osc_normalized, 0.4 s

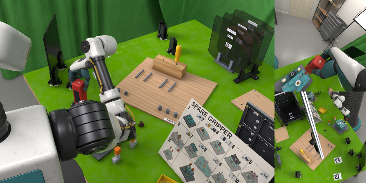R 511 -266 300, -6 5 -100, 64 77 0, 34, tips 25 21 126, 21 71 127, 3 68 126, -12 59 122, -27 61 109. Base. Camera -435 -99 1088, 69 -31 -66, -38 -92 3

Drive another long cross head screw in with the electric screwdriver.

[-0.007, 0.005, -0.028, 0.000, 0.000, 0.000, 0.61, 0.000, 0.000, 0.000, 0.000, 0.000, 0.000, 0.000, 0.000, 0.000, 0.000, 0.000, 0.000, 0.000, 0.000, 0.000, 0.000, 0.000, 0.000]
